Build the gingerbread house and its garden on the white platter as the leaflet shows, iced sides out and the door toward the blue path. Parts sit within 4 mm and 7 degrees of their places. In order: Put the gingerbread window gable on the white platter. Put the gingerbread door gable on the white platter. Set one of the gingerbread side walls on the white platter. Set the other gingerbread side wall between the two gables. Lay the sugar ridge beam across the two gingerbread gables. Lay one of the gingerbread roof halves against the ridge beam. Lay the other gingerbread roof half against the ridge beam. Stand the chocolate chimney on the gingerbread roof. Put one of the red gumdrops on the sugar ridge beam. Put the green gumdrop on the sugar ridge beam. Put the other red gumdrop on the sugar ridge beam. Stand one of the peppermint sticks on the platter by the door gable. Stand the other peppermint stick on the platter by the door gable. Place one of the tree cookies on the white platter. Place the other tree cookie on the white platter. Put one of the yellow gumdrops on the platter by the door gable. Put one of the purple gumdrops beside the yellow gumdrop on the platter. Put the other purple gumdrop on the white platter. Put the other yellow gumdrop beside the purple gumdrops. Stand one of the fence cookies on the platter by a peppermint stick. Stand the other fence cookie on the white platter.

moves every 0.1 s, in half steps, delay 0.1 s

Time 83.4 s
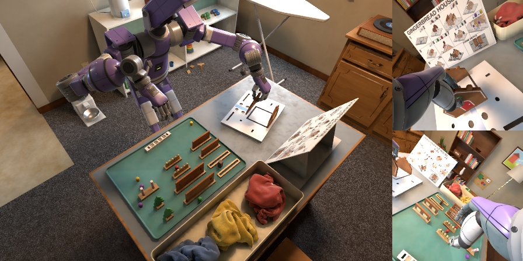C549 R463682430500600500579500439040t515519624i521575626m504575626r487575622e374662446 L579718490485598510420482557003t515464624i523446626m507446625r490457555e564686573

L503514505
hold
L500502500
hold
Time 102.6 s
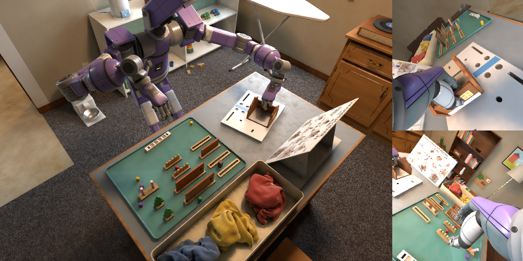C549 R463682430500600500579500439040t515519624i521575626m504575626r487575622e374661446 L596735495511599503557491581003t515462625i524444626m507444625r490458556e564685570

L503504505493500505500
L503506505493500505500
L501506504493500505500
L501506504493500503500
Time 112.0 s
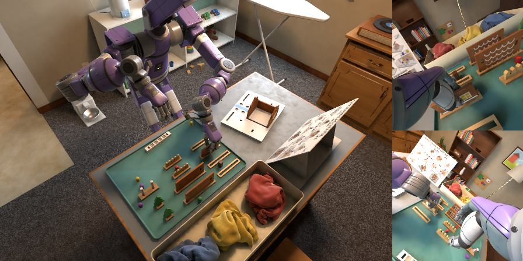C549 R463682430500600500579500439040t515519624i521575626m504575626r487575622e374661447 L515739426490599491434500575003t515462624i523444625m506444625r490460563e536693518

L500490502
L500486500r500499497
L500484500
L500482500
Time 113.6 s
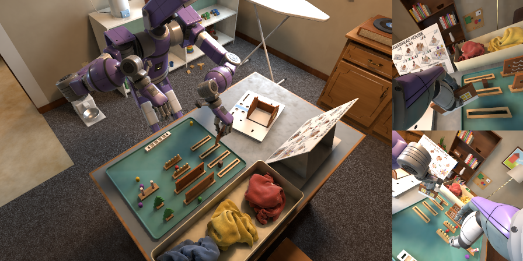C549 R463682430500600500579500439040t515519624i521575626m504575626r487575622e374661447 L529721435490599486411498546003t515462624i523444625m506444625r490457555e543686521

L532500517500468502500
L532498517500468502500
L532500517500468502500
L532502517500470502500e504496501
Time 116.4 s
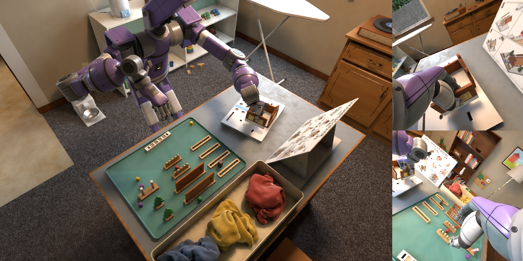C549 R463682430500600500579500439040t515519624i521575626m504575626r487575622e374661447 L579731466504598481444486419003t515462624i523444625m506444625r490457555e549684528

L503504507
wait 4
L500500500
L502502500
L504504503502500498500
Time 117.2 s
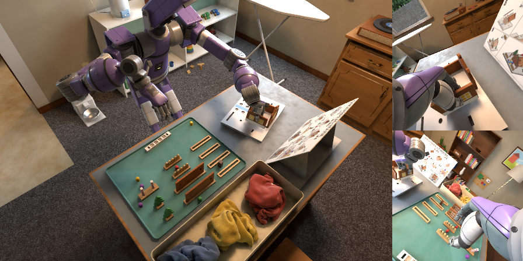C549 R463682430500600500579500439040t515519624i521575626m504575626r487575622e374661447 L580732468504598481443486419003t515462624i523444625m506444625r490457555e550685530

L503504505503500496500
L503504505503500496500
L505504505
L505504507500500498500
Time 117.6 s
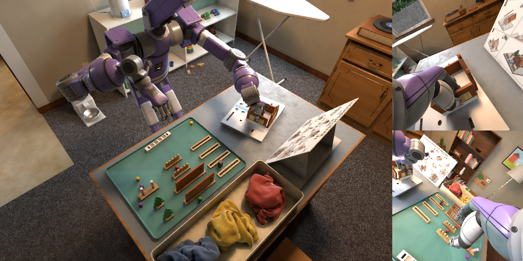C549 R463682430500600500579500439040t515519624i521575626m504575626r487575622e374661447 L580733468505598482443488419003t515462624i523444625m506444625r490457555e550685530

L505504507
L505504507
L505502507
L505502509t500485495i499508497
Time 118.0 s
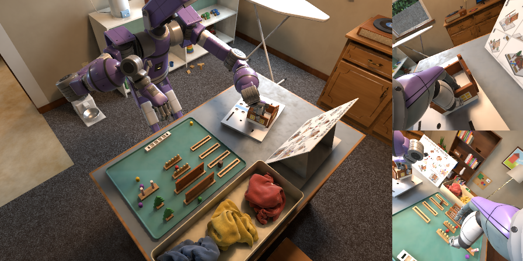C549 R463682430500600500579500439040t515519624i521575626m504575626r487575622e374661447 L581734470506598482443489419003t515462624i523444625m506444625r490457555e551686531

L505504509
L505504507
L505504507
L505504507
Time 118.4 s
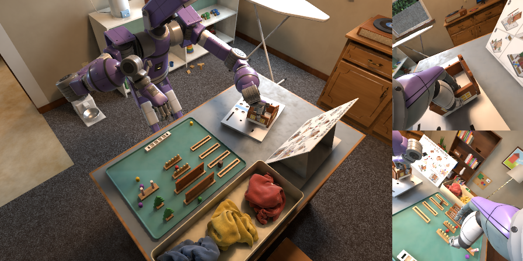C549 R463682430500600500579500439040t515519624i521575626m504575626r487575622e374661447 L582734471506598482443489419003t515463624i524444625m506446625r490457555e552687532

L505504507
L505504507t499483494m500505498
L505504507502502500500
L504502503504502499500
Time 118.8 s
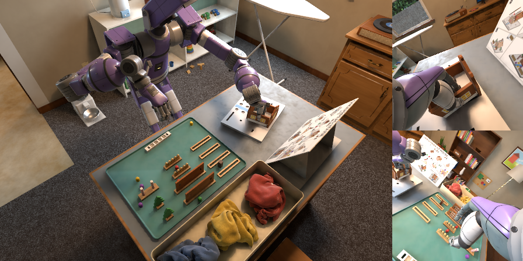C549 R463682430500600500579500439040t515519624i521575626m504575626r487575622e374661447 L583735473506598482443489418003t515464625i524445625m506446625r490457555e552687534

L500500500507500495500
L496500497507500493500
L497500495507500495500
L497502495507500495500
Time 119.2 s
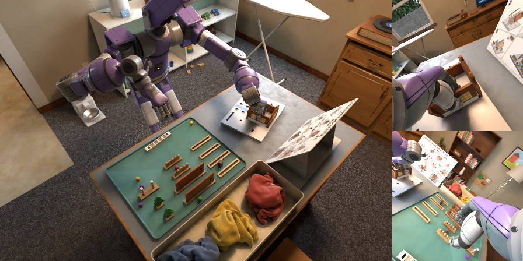C549 R463682430500600500579500439040t515519624i521575626m504575626r487575622e374661447 L584735473509599486442494418003t514463624i524445625m506445625r490457555e551687532

L497504495507500493500
L497504495507500493500t501484494m499507496
L497506495507500495500
L498508498507500497500
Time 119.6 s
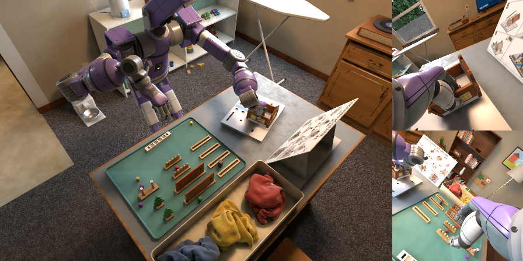C549 R463682430500600500579500439040t515519624i521575626m504575626r487575622e374661447 L583736472513599491442500418003t514463624i524445625m506445625r490457555e549687529

L498508500505500497500
L498508500
L498508498
hold
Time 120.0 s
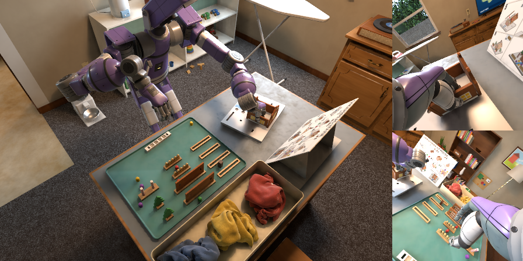C549 R463682430500600500579500439040t515519624i521575626m504575626r487575622e374661447 L583738472515599495443504418003t515463624i524445625m505445625r490457555e547687527

hold
hold
R498500498 L500502500t500492498i499504499m500504499
R494500497 L500500500t501500500i500501500m500501500
R489502492500502500500 L500492500502500500500t500501500i500499500m500499500
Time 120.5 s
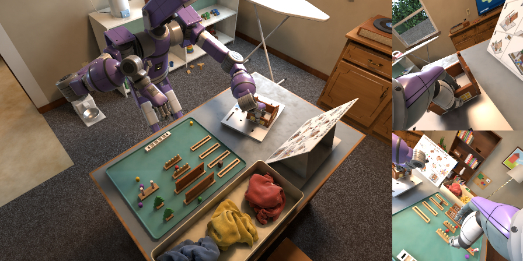C549 R463682430500600500579500439040t515519624i521575626m504575626r487575622e374661447 L583738472515599495443504418004t514463624i524444626m506444625r490457555e547687527

R484504487 L498480500t500499500i500500499m500500499e508484499
R478506484500502500500 L498458498t500499499i500499499m500500499e516458501
R475506482500502500500i500499500 L497438495i500501500e518436499
R475504482 L494422487t500505499i500494500m500494500r500500501e510422489
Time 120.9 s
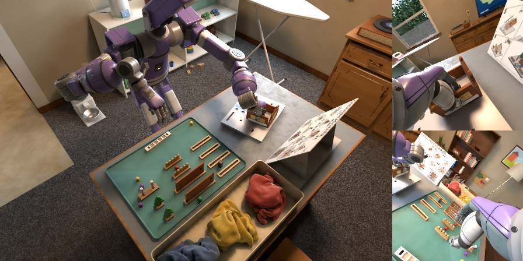C549 R459683427500600500578500438040t515519624i521575626m504575626r487575622e371662448 L583732471515599496442505418006t515465625i524443625m506443625r490457555e549684526

R477506482500502500500m500499500r500499500 L485420479t500512500i500487500m500487500r500502505e497422479
R477504482500504500500 L471422467500504500500t500513500i500487500m500486500r500501505e486426473
R477506482t500501500 L458430461500510500500t500502500i500498500m501498500r500501505e479434470
R477506482500502500500 L451454468502520502500t500502500i500498500m501498500r500501505
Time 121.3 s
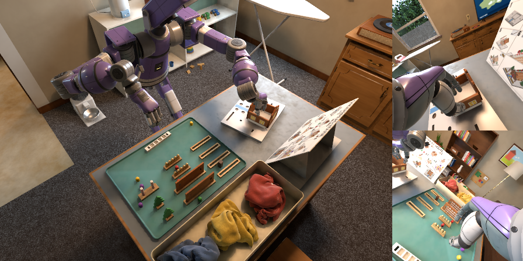C549 R454684423500600500577500436040t515519624i521574626m504574626r487574622e367662451 L578716466515599495441505420030t515476624i524431625m506431625r490458560e549667523

R477504482500502500500i500499500 L453472480504528503500t500502500i500498500m500498500r500501505e500466500
R476506484500504500500 L457490493504532503500r500501504e510468512
R474504484 L460494499504532503500e512468516
R476504484500502500500 L461494502502530502500i500499500e510470514
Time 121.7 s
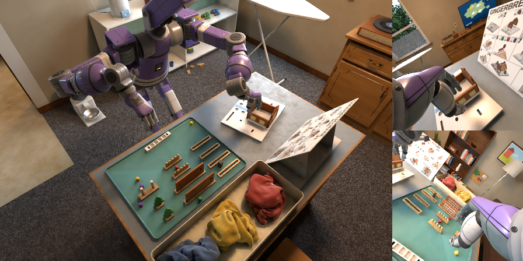C549 R449685419500600500576500435038t515520624i521573626m504574626r487574622e363662454 L568710462513599494426506434033t515477624i524430625m506429625r490459565e548659522

R479508482500502500500t500501500m500499500r500499500 L461500502504530503500t500501500i500499500e506470511
R479506482500504500500 L462500500504532503500e504468511
R477504482t501500500i500499500 L462498498504532503500i500499500m500499500e501466508
R476504484500502500500t500501500 L462498500504530503500e501466508
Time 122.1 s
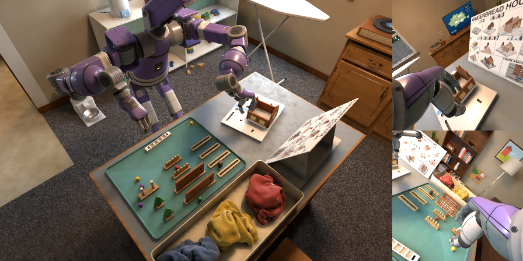C549 R445686416500600500575500433038t515521624i521573626m504573626r487574622e360662457 L561710463511599494414506450034t514478624i524429625m506429625r490460566e550652525

R476506484500502500500 L462498500504530503500t501501500i500499500e497466508
R477506482500504500500 L464498500502530502500
R477506482m500499500r500499500 L460500499504532503500t500501500i500499500m500499500
R477504482500502500500 L460496498504532501500t500501500
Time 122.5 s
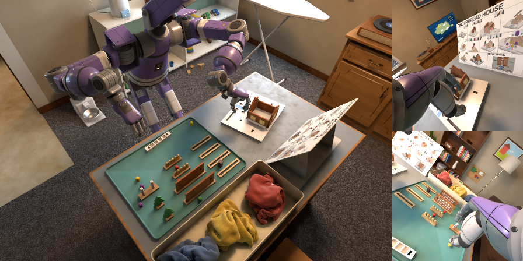C549 R439687412500600500573500432036t515521624i521572626m504573626r487573622e357661459 L551710463508599494404506474036t515479624i524428625m506428625r490460566e549646526

R475504480500502500500 L460496496504530501500t500501500
R477506482500504500500 L462498498504530503500
R477506482t500501500i500499500 L462498500502532502500t500501500i500499500m500499500e501484508
R479504482 L462496500502532502500
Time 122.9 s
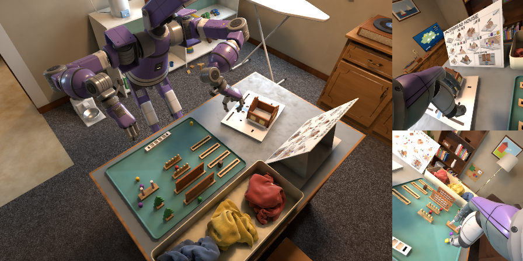C549 R434688408500600501572500430036t515521624i521572626m504572626r487572622e355661461 L543709462506600495400506497037t515479624i524427625m506427625r490460566e550645527

R477502482498502500500t500501500m500499500r500499500 L460496499504530503500t500501500
R477504480498504500500 L460496499504530503500
R477506482 L460498499504532503500t500501500i500499500m500499500
R477506482500502500500 L462498500504532501500
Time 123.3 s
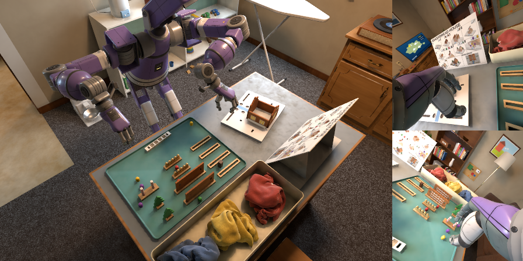C549 R429689404500600500571500429034t515522624i521571626m504571626r487572622e354661463 L534709462504600496402504520039t515480624i524426625m506426625r490460566e550642528

R475506482500502500500t500501500i500499500 L462498500502532500500t500501500
R475506482500504500500 L460500499502530502500
R477504482t500501500m500499500r500499500 L460500499504530503500t500501500i500499500m500499500
R477504482500504502500 L462498500504532503500e498490502
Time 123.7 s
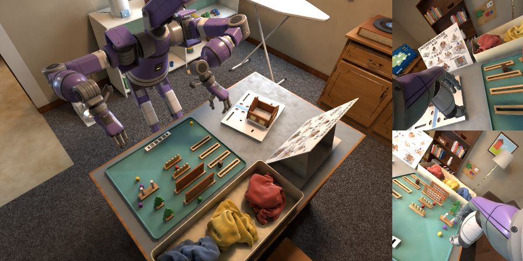C549 R424691400501600500569500428033t515523624i521570626m504571625r487571622e352661464 L526708462502600497409503542041t515481624i524425625m506425625r490460566e550641529

R480506487500504502500 L462496500504532503500t500501500
R489504492 L464498500504530503500
R496502497 L469500501502524502500
L482498501500514500500
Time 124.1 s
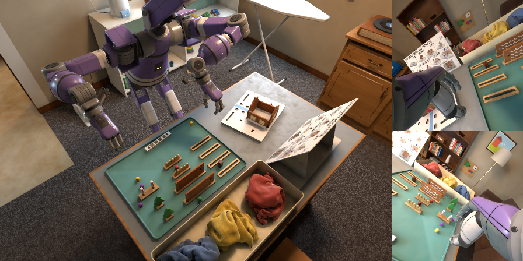C549 R421691398500600500568500426032t515523624i521570626m504570625r487571622e352660465 L517708462501600500421501561042t515482624i524425625m506424625r490460566e550640529

L494498501500506500500
hold
hold
L506502501500496500500
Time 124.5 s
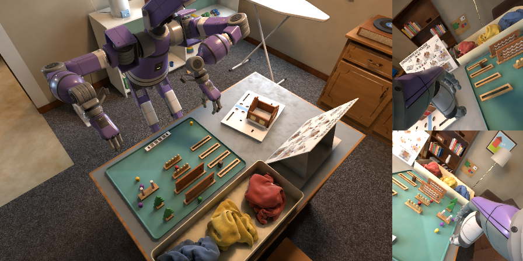C549 R421691398500600500568500426032t515523624i521570626m504570625r487571622e352660465 L516708462501600500424501565042t515482624i524425625m506424625r490460566e550640529

L512502502500490500500
L522502502500484500500
L530504501500476500500t500499500i500501500
L538506502498472500500m500501500
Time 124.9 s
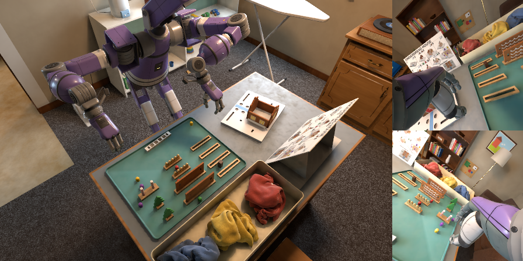C549 R421691398500600500568500426032t515523624i521570626m504570625r487571622e352660465 L519708463501600500418501558042t515482624i524425625m506424625r490460566e550640530

L542506503498468500500t501500500m501500500
L544504503498466500500t501496500i499502500m500502500e500500500
L546504501498466500500t500500501i500501500m501500500
L546504503498466500500t500496500i500503500m500502500
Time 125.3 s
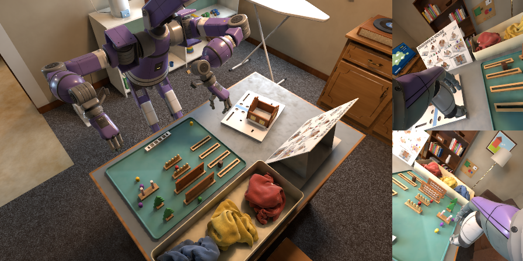C549 R421691398500600500568500426032t515523624i521570626m504570625r487571622e352660465 L528709463501600498407501537039t515480624i524426625m506425625r490460566e551642530

L545506507500466500500t500501500i500501500m499500500
L548504506498466500500t499500500m500501500
L548506504498466500500m500501500
L544506503498466500500
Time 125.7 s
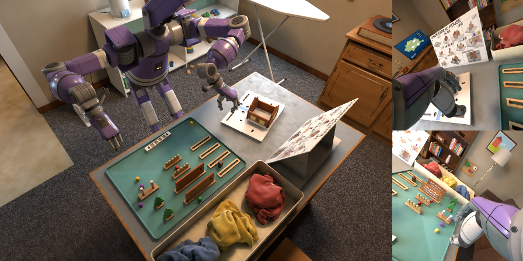C549 R421691398500600500568500426032t515523624i521570626m504570625r487571622e352660465 L538710464501600497401501513038t515480624i524428625m506426625r490460566e552643530

L542504505498466498500t500499500i500501500m500502500e497502495
L544502505498466498500m500501500
L544502505500466500500t500498500m500501500
L544504503498466500500
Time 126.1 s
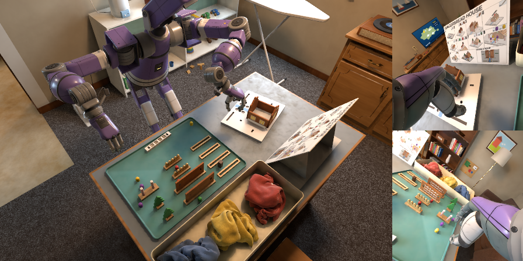C549 R421691398500600500568500426032t515523624i521570626m504570625r487571622e352661465 L548711465502600496401502488036t515479625i524428625m506428625r490460566e552645530

L542506503498466500500
L544504503498466500500t500499500i500501500m500501500
L544504503500466500500t500499500m500502500
L546504503498466500500t501495499i500502500
